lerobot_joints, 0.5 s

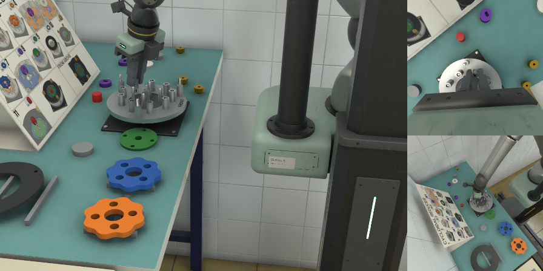R joints -62 34 19 113 -35 26 48, 167 507 72, 12 21 -97, 87 -50 0, 15. Torso joints 532. Camera -1028 182 614, 86 12 -49, 14 -99 1
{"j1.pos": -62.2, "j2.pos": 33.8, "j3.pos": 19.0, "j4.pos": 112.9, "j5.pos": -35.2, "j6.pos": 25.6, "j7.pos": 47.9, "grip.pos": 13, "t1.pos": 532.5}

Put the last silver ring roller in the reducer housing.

{"j1.pos": -63.1, "j2.pos": 34.8, "j3.pos": 17.9, "j4.pos": 113.0, "j5.pos": -36.1, "j6.pos": 24.3, "j7.pos": 48.8, "grip.pos": 0, "t1.pos": 532.5}
